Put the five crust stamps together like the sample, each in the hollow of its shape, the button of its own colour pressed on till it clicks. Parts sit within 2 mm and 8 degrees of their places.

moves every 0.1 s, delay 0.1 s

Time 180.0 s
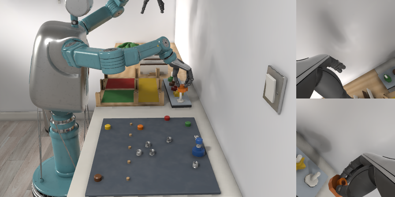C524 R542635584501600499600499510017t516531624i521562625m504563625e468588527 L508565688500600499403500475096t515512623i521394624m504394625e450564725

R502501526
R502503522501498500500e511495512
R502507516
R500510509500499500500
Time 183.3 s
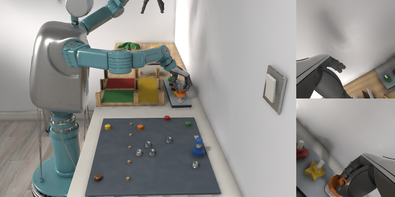C524 R542647595500600503599499515017t515531624i521562625m505563625e473591532 L508565688500600499403500475096t515512623i521394624m504394625e450564725

R501505500
R501508500499499500500
R500508501
R500508501
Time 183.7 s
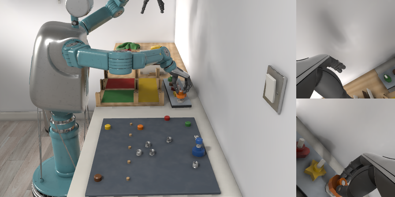C524 R542650595500600502599499515017t515531624i521562625m505563625e474592532 L508565688500600499403500475096t515512623i521394624m504394625e450564725

R500508500
R500508500
R500507500
R500505500
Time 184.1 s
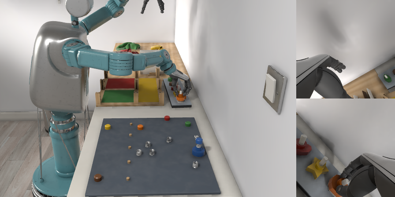C524 R542653595500600502599499515017t515531624i521562625m505563625e474593532 L508565688500600499403500475096t515512623i521394624m504394625e450564725

R500504500
R500503500
R500503499
R500503499
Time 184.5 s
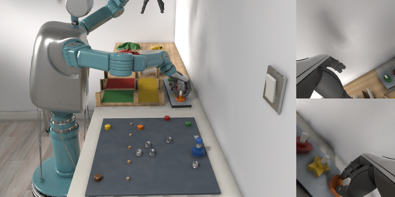C524 R542654595500600502599499516017t515531624i521562625m505563625e474594532 L508565688500600499403500475096t515512623i521394624m504394625e450564725

R500503499
R500503500
hold
R500501501
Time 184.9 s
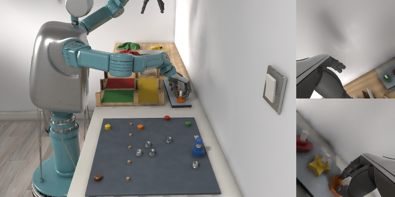C524 R542655595500600502599499515017t515531624i521562625m505563625e474595532 L508565688500600499403500475096t515512623i521394624m504394625e450564725

Rt502508498e501496502
hold
Rt502509498
Rt502508498
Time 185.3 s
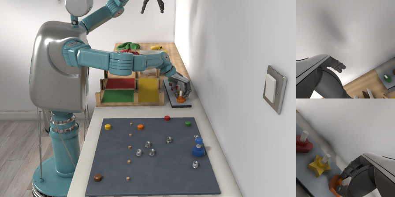C524 R542655595500600502599499515017t515531624i521562625m505563625e474593533 L508565688500600499403500475096t515512623i521394624m504394625e450564725

hold
Rt501507499i500495499
Rt500502500i500498500m500499500
Rt500499500i500501500m500501500
Ri500501500m500502500
Rt500498500i500502500m500503500
Rt500497500i500503500m500503500
Rt500494500i500507500m500505500
Rt500489500i500511499m500507500
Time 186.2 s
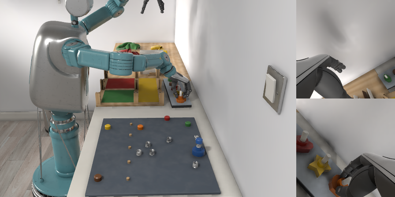C524 R542656595500600502599499515024t515527624i521565625m505567625e474593533 L508565688500600499403500475096t515512623i521394624m504394625e450564725

Rt500493500i499512499
Ri499507500m500504500
Ri500501500m499503500
Ri500498500
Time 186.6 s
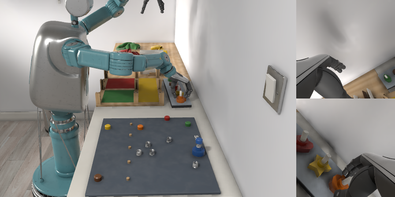C524 R542656595500600502599499515039t515520624i521576625m504573625e474594533 L508565688500600499403500475096t515512623i521394624m504394625e450564725

Ri500497500
R501498500
R501496500
R500491500
R500486499m500499500
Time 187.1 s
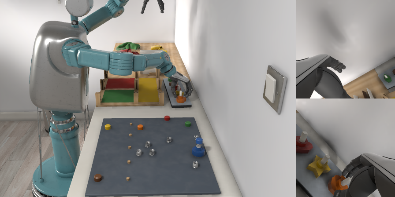C524 R542654595500600502599499516039t515520624i521573625m504574625e474593533 L508565688500600499403500475096t515512623i521394624m504394625e450564725

R500481499
R500478500
R499480500
R499484500
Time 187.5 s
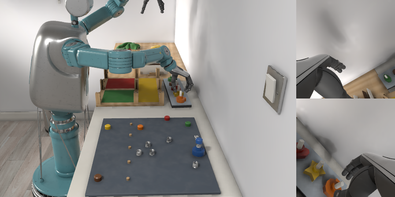C524 R542646595500600502599499515038t515520624i521573625m504573625e473591532 L508565688500600499403500475096t515512623i521394624m504394625e450564725

R500488501
R500492501
hold
hold
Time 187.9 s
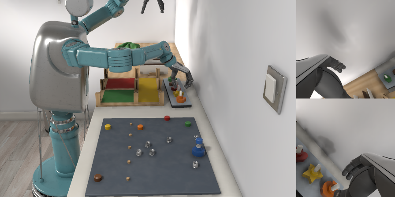C524 R542642595500600502599499515038t515520624i521573625m504573625e473589532 L508565688500600499403500475096t515512623i521394624m504394625e450564725

hold
R500499497
R499498494
R498495488500501500500
R498493482500502500500
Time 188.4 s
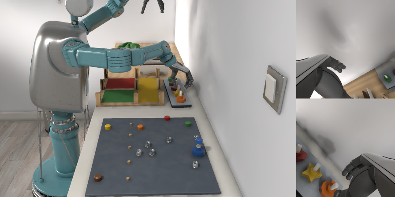C524 R542641593500600502599499515038t515520624i521573625m504573625e472590530 L508565688500600499403500475096t515512623i521394624m504394625e450564725

R496492475500502500500
R494493469500503500500
R491496461500504500500
R489499455500505500500
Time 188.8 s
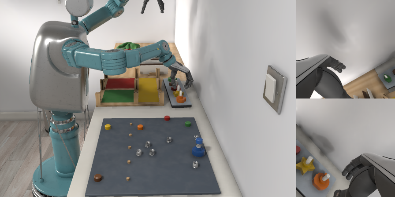C524 R540638582501600502599499511038t515520624i521573625m504573625e464591523 L508565688500600499403500475096t515512623i521394624m504394625e450564725

R488500451500505500500
R489500450500506500500
R489499450499506500500
R487500450499506500500
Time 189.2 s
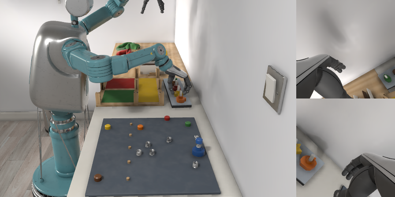C524 R535638562501600502600499504038t515520624i521573625m504573625e450595514 L508565688500600499403500475096t515512623i521394624m504394625e450564725

R487501449499505500500
R488502449500505500500
R490502451500505500500e474511492
R491501455499505500500
